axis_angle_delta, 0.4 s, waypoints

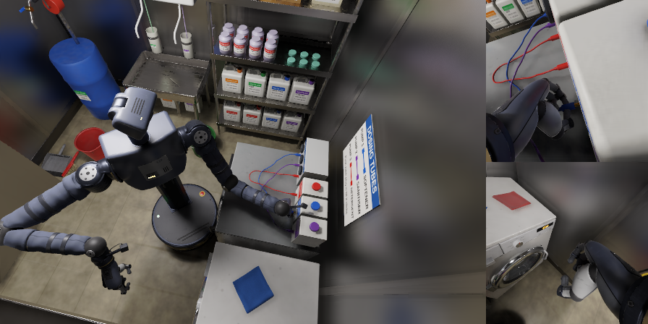R 437 -288 185, 9 23 -97, 93 -36 0, 17, tips 17 24 106, 17 69 107, 6 44 74, -10 40 66, -22 39 59. L 518 517 38, 40 13 -91, 80 -54 28, 2, tips 16 -34 106, 19 -57 109, 6 -45 62, -10 -43 56, -22 -42 51. Base. Camera 712 51 1303, -41 28 -87, 51 86 4

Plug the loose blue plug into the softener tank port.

right position: 0.0 0.0 0.0; gripper: 1.7; thumb: 0.0 0.0 0.0; index: 0.0 0.0 0.0; middle: 0.0 0.0 -0.1; ring: 0.0 0.0 -0.1; little: 0.1 0.0 0.0
left position: 0.4 0.5 0.0; rotation: 0.83 -0.56 0.01 0.5; gripper: 0.0; thumb: 0.5 -2.4 -1.6; index: 0.6 2.4 -2.0; middle: 0.0 0.1 0.0; ring: 0.0 0.0 0.0; little: 0.0 0.0 0.0
